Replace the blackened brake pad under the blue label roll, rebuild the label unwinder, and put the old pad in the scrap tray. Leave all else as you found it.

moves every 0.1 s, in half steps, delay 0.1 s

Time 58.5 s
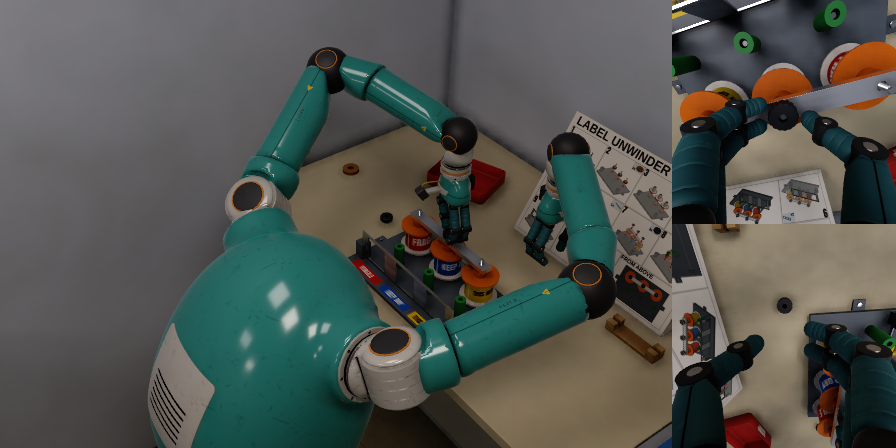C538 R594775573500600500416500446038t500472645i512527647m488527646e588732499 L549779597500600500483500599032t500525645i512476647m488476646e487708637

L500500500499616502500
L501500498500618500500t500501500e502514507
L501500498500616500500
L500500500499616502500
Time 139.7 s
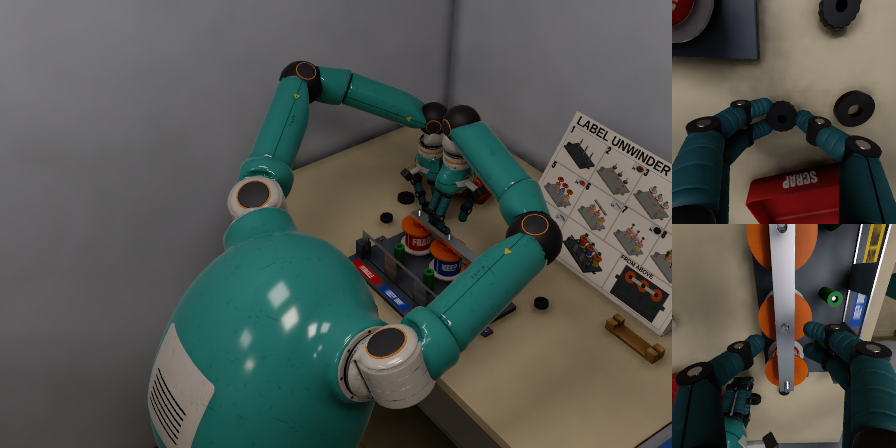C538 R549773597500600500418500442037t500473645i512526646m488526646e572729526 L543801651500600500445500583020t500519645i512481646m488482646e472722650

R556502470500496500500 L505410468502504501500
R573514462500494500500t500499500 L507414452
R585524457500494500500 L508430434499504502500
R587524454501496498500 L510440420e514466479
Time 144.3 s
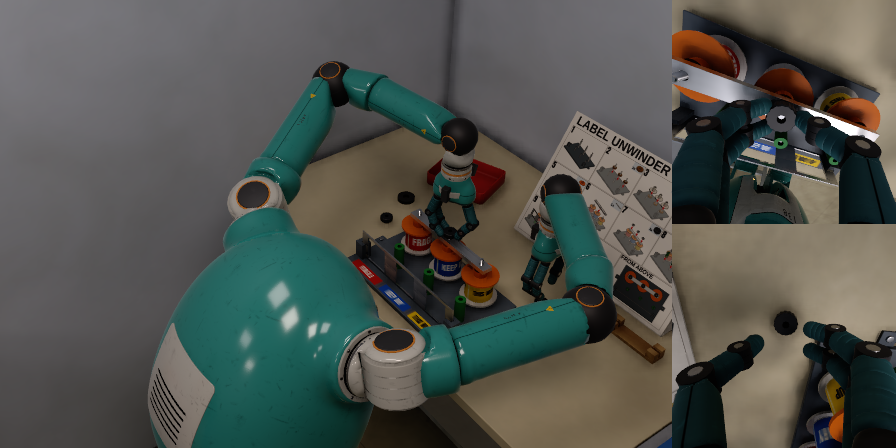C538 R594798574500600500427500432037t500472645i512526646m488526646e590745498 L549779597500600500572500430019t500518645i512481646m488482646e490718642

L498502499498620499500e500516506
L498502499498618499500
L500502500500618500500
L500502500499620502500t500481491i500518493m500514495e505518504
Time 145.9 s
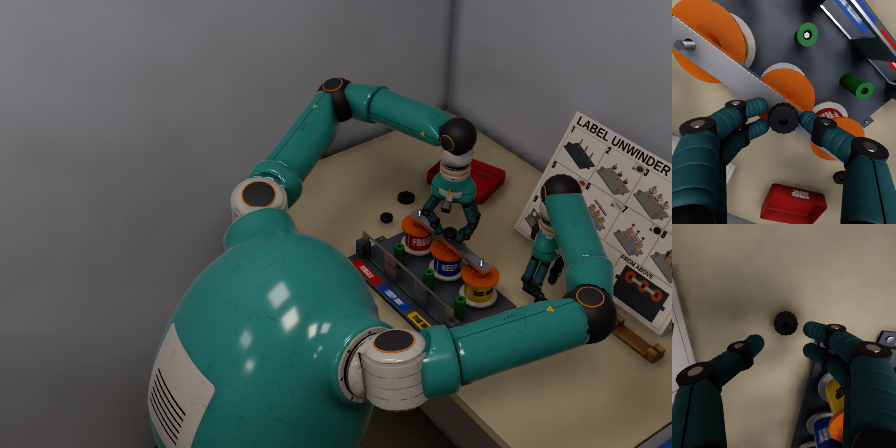C538 R594798574500600500427500432037t500472645i512526646m488526646e590745498 L549780598500600500406500535030t500524644i512476646m488477646e491729645

L500498500500410500500t500502501m500499500e499486498
L500496500500390500500
L502496501500386500500m500499501e495478495
L500500500500384500500
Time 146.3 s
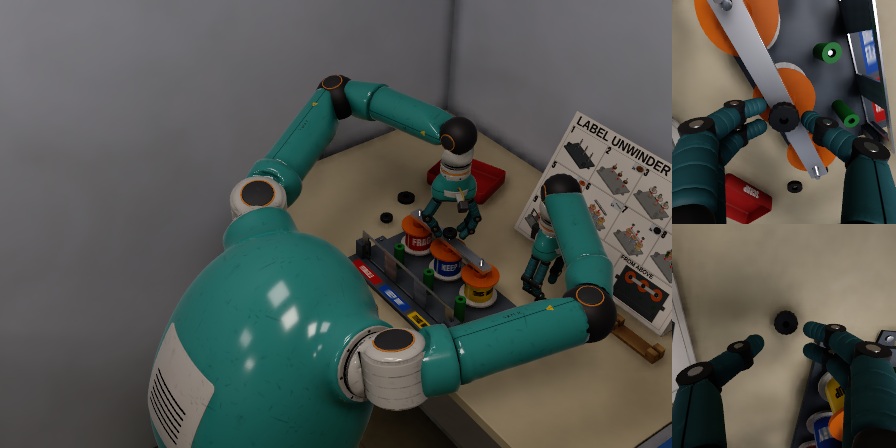C538 R594798574500600501427500432037t500472645i512526646m488526646e590744498 L549779598500600500402500481033t500525645i512476646m488476646e491727644

L501498498501384498500i500499500
L501498498501384498500
L500498500500384500500e498480493
L499500502500384500500
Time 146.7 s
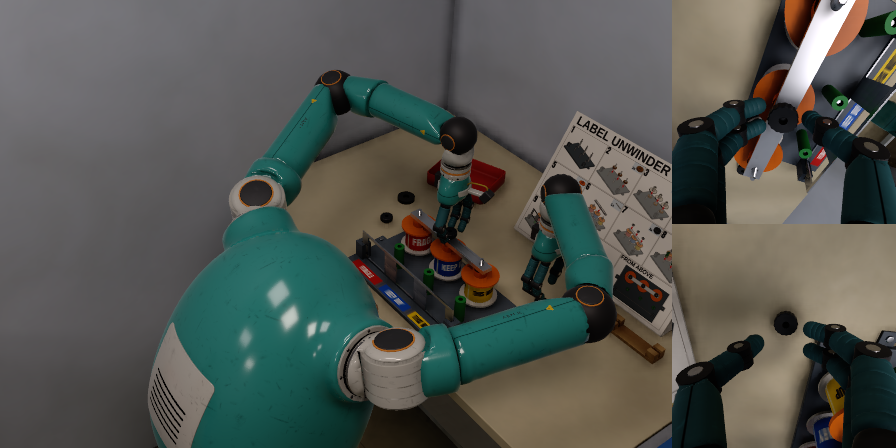C538 R594798574500600500427500432037t500472645i512526646m488526646e590744498 L549779597501600500451500413034t500526645i512475646m488475647e490724644

L500500500500384500500
L500498500500384500500e495480495
L500500500500384500500
L500500500500386500500
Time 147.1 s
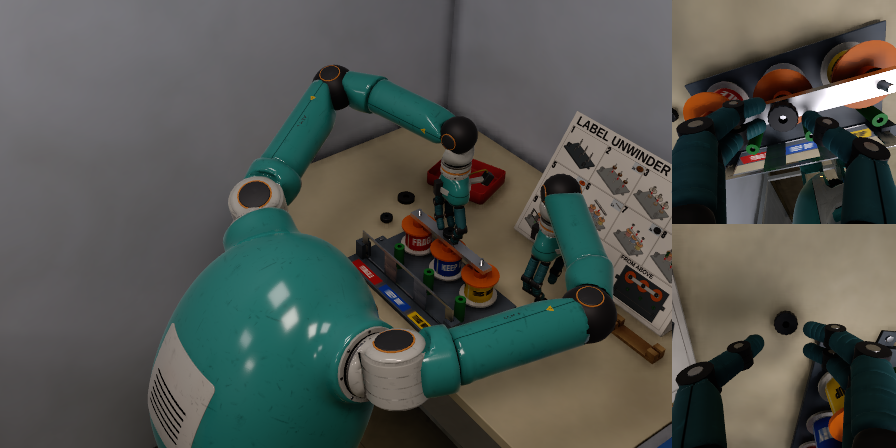C538 R594798574500600500427500432037t500472645i512526646m488526646e590744498 L549779597500600500535500406034t500526645i512475646m488475647e489720642

L500500500502386501500
L500500500502384501500e498482493
L500500500501384498500
L500500500501384498500e494478492
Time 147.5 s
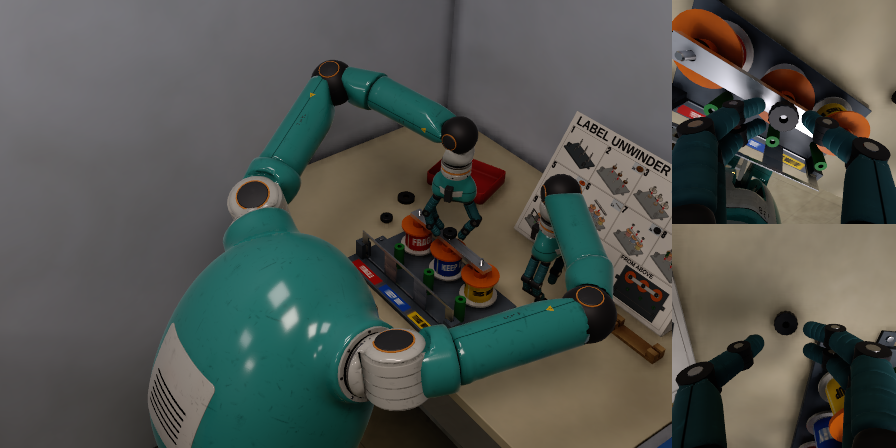C538 R594798574500600500427500432037t500472645i512526646m488526646e590744498 L549779597500600500594500466034t500526645i512475646m488475647e489716641

L500500500500384500500
L500500500500386500500
L500500500500386500500e496480491
L500500500500384500500
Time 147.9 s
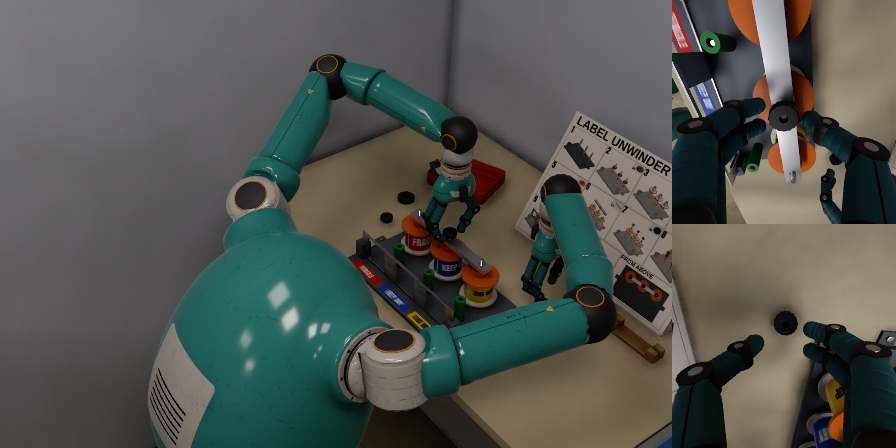C538 R594798574500600500427500432037t500472645i512526646m488526646e590744498 L549779597500600500587500549034t500526645i512475646m488475647e488713640

L500500500500384500500t500497501i500503501m500505500
L499500502500384500500t500496501i500504501e497478489
L499500502502384501500t500495500i500505500m500506500
L500500500502386501500t500495500i500506500m500505500
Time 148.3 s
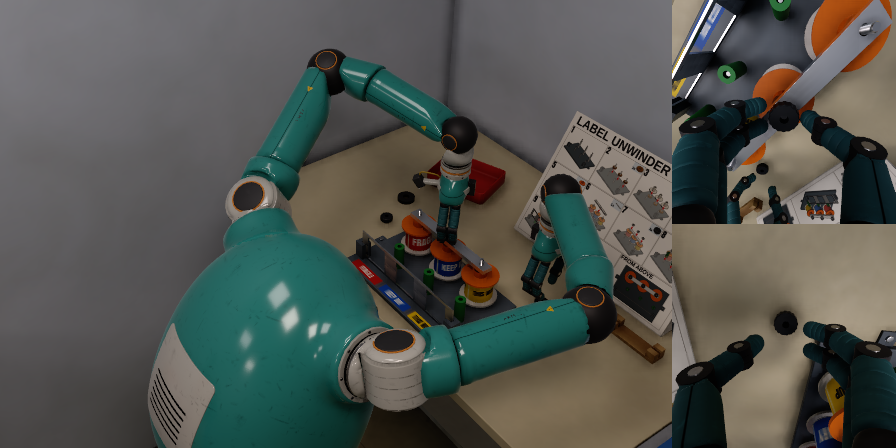C538 R594798574500600500427500432037t500472645i512526646m488526646e590744498 L549779597500600500519500598029t500524646i512476647m488478647e487708637

L500500500500402500500t500495499i500504499m500503499
L500500500500482500500t500484494i500511496m500511496
L500500500500568500500t500475488i500517493m500518492e500510506
L501500498498610499500t500477489m500516493
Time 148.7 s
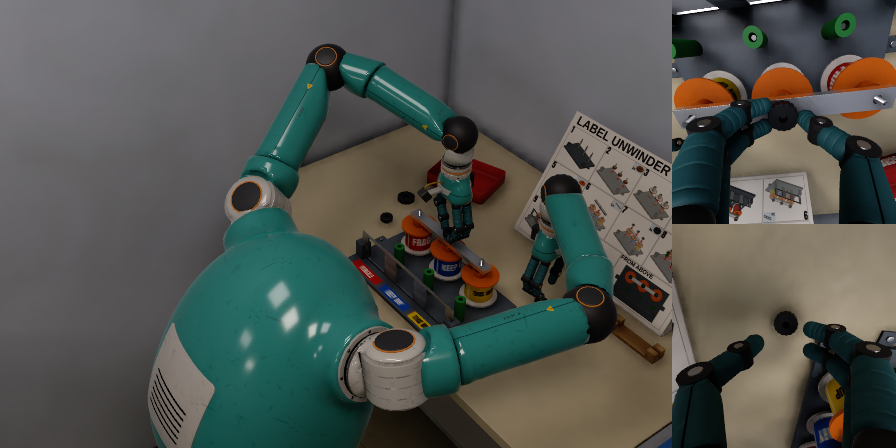C538 R594798574500600500427500432037t500472645i512526646m488526646e590744498 L549779598500600500464500593022t500520646i512481646m488482646e487705636

L501498498498620499500t500479490m500516494
L499498498500620500500t500479491e501518511
L499498498500618500500
L499498498500620500500
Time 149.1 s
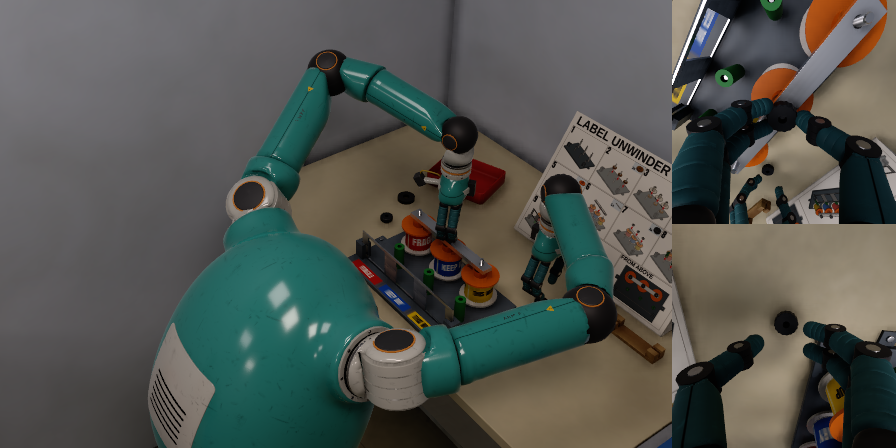C538 R594798574500600500427500432037t500472645i512526646m488526646e590744498 L549779598500600500546500589019t500519645i512482646m488483646e488710638

L498498499500620500500e504518507
L498498499500620500500
L498498499499620502500
L498498499499618502500i500515495m500515495e505516505
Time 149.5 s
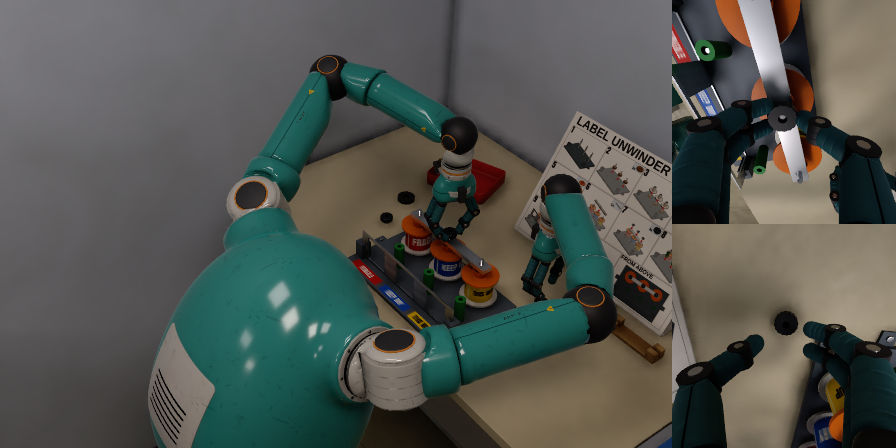C538 R594798574500600500427500432037t500472645i512526646m488526646e590744498 L549779597501600500598499520020t500519645i512482646m488483646e488714640

L498498499500618500500t500480492
L499498502500620500500i500514495
L499500502500618500500t500481492e505516504
L499500502500618500500t500481492i500513495m500514495
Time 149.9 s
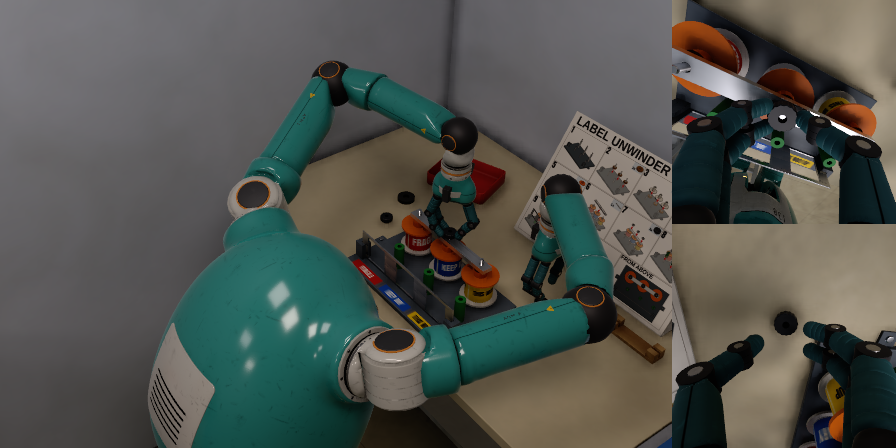C538 R594798574500600500427500432037t500472645i512526646m488526646e590744498 L549779597500600500577500436020t500519645i512482646m488483646e489718642

L499498502500618500500t500482493i500512496m500513495
L501500502500620500500t500483493m500512495e503516505
L502500501500620500500i500511496m500512496
L502498501500620500500t500484494
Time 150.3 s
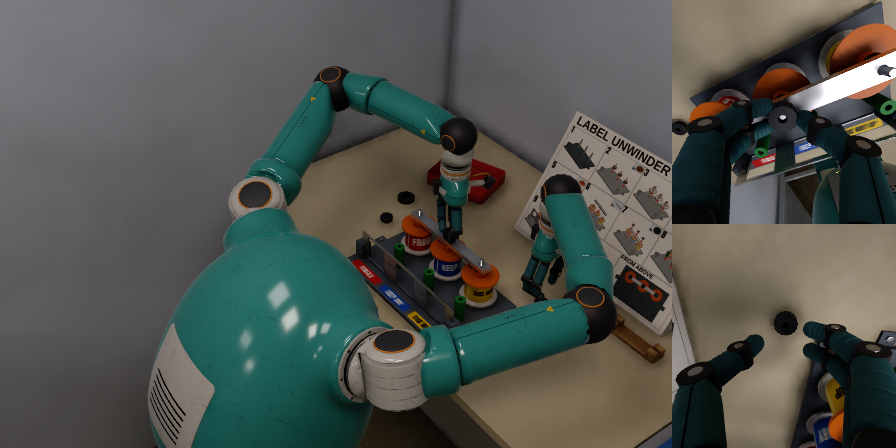C538 R594798574500600500427500432037t500472645i512526646m488526646e590745498 L549779597500600500500500400020t500519645i512482646m488483646e490722643

L504500501500618500500e503512503
L504500501500618500500
L504498499500620500500
L504500499499620502500t500484494i500510497m500511496
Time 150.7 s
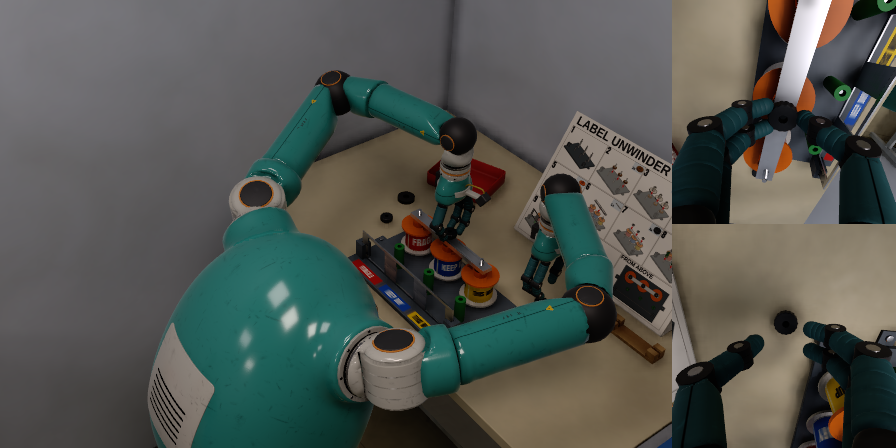C538 R594798574500600500427500432037t500472645i512526646m488526646e590744498 L549779598500600500422500437020t500520645i512482646m488483646e491725644

L502500499498618501500t500488496i500507498m500508497e506514502
L502500499498618499500t500496499i500502499m500503499
L503500497500612500500t500501500i500499500m500499500
L503500497500572500500t500502500i500498500m500498500
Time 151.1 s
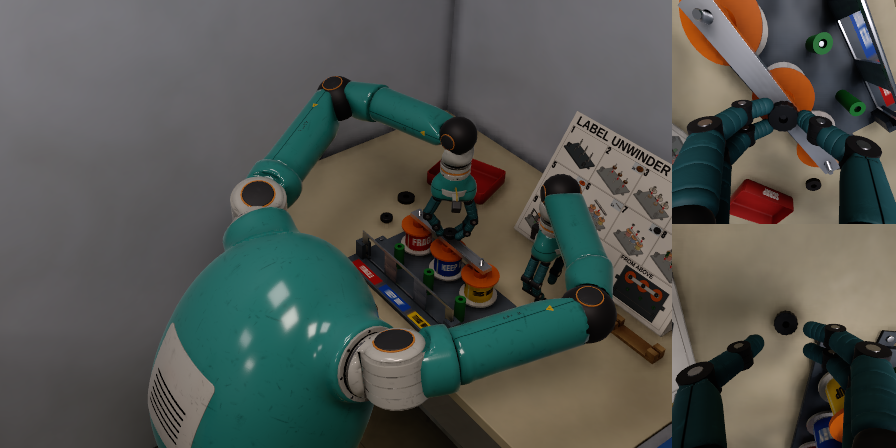C538 R594798574500600500427500432037t500472645i512526646m488526646e590744498 L549779598500600500402500520021t500520646i512482646m488483646e491729645

Lt500503500i500497500m500496500
L502500501500504500500t500503499i500495500m500495500
Lt500504499i500495500m500494500
L500500500
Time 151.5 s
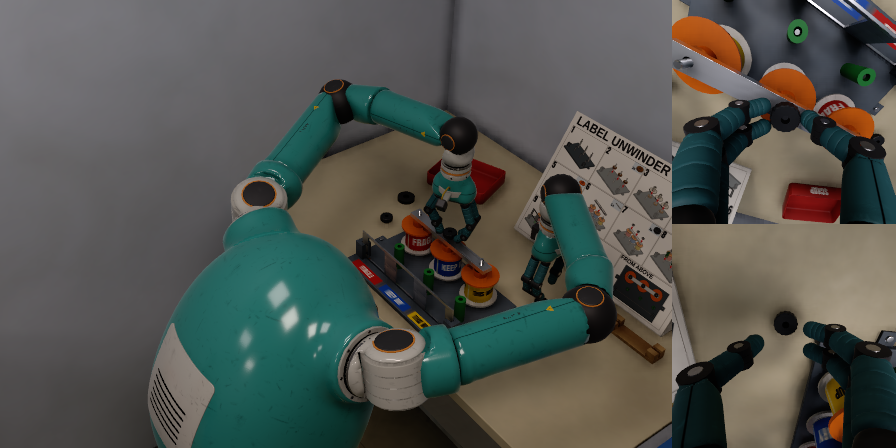C538 R594798574500600500427500432037t500472645i512526646m488526646e590744498 L549779597500600500414500550028t500525646i512479646m488479646e492730645

L498500499500492500500t500501500m500497500e496492501
L498500499500450500500i500499500e496486499
R500500500 L500500500500406500500
L502500501500386500500i500499500
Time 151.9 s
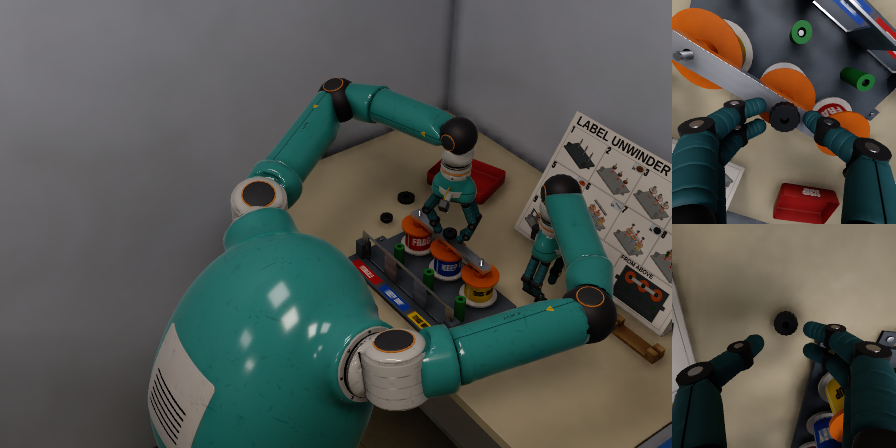C538 R594798574500600500427500432037t500472645i512526646m488526646e590744498 L549779597500600500407500536035t500527645i512475646m488475647e492729645

L500500500500382500500e492482498
L500500500501380498500
L500498500501380498500
L500498500500382500500e497482495
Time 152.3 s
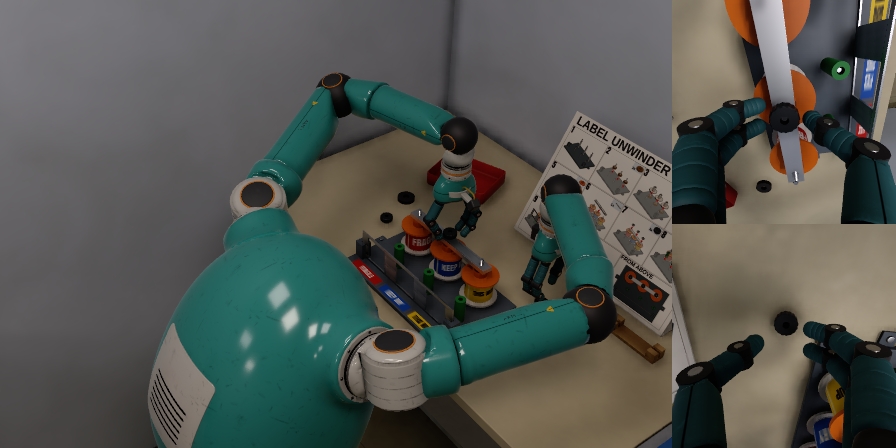C538 R594798574500600500427500432037t500472645i512526646m488526646e590745498 L549779597500600500412500452035t500527645i512475646m488475647e491726644

L500500500500382500500
L500500500500380500500
L499502502500380500500
L499500502501380498500e493480496
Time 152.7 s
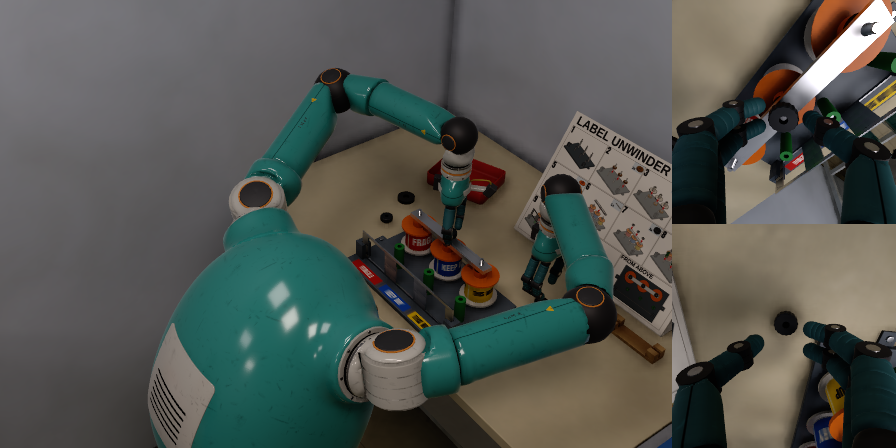C538 R594798574500600500427500432037t500472645i512526646m488526646e590744498 L549779597500600500481500402035t500527645i512475646m488475647e490723643

L500500500501382498500
L501498498500382500500
L500500500499380502500e498482493
L500500500500382500500
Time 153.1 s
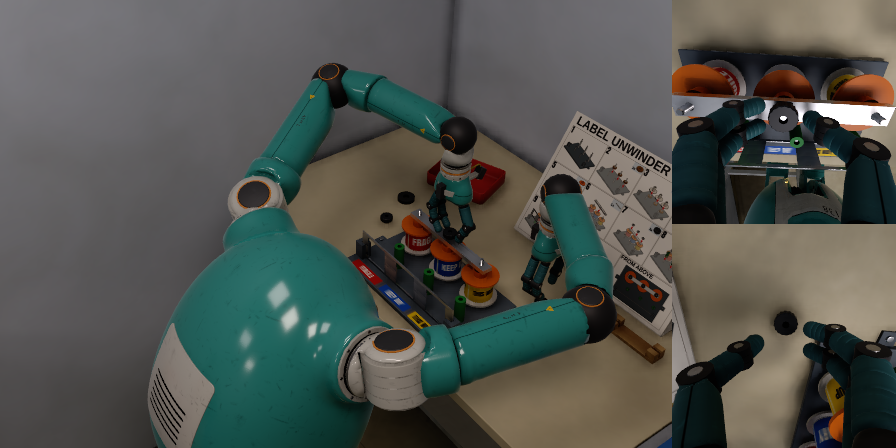C538 R594798574500600500427500432037t500472645i512526646m488526646e590744498 L549779597500600500565499424035t500527645i512475646m488475647e489719642

L500500500502382499500
L498500499502382501500e496476491
L500500500500380500500
L500500500500380500500
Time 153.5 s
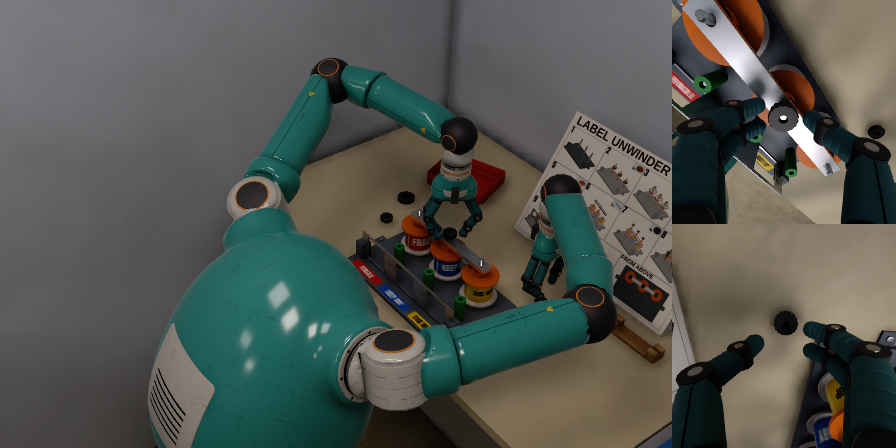C538 R594798574500600500427500432037t500472645i512526646m488526646e590744498 L549779597500600500600500502035t500527645i512475646m488475647e489715641

L500500500500382500500
L499500502501382498500e494478490
L499500502501380498500t500496500i500504500m500504500
L500498500500380500500t500495500m500505500
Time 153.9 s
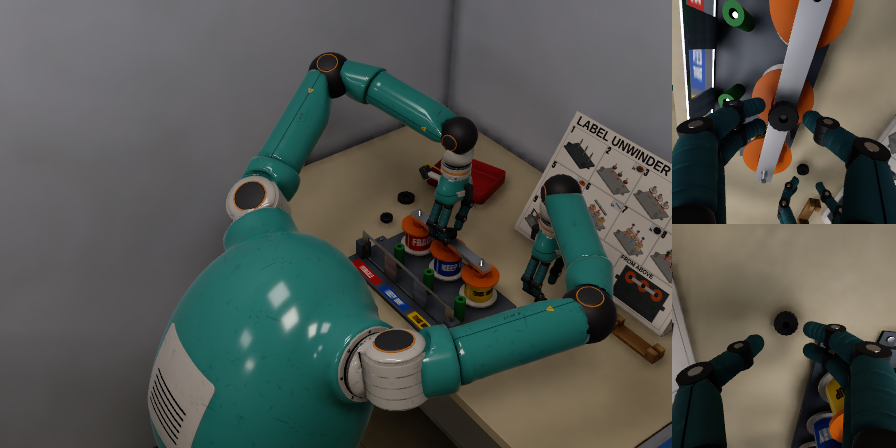C538 R594798574500600500427500432037t500472645i512526646m488526646e590745498 L549779597500600500561500579035t500527645i512475646m488475647e488711639

L500500500500382500500i500504500m500505500
L500500500502382501500t500495500i500504500m500505500e498474485
L500500500500396500500t500496500i500504500m500504500
L500500500500478500500t500497499i500502499m500502499
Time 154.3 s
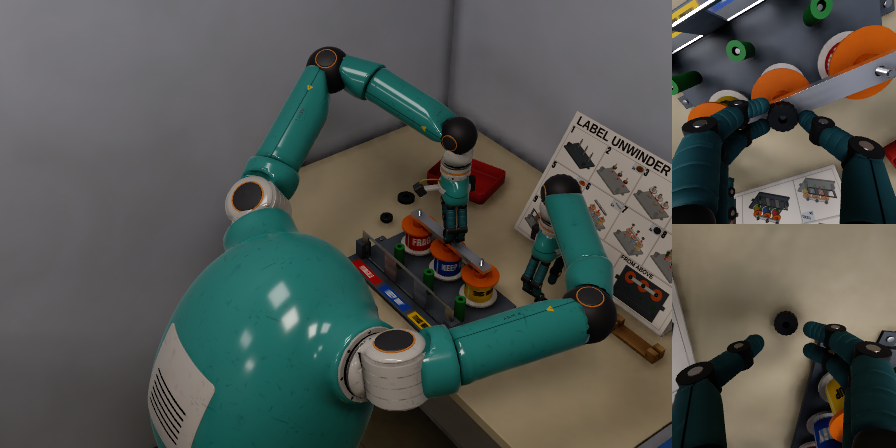C538 R594798574500600500427500432037t500472645i512526646m488526646e590744498 L549779598500600500477500597025t500522645i512479646m488480647e487706636

L500500500500568500500t500484494i500510497m500511496
L500500500500612500500t500473487i500519492m500519492
L500500500499620502500t500471485i500521491m500521491e501518511
L499500498499618502500t500472486i500522491m500521491
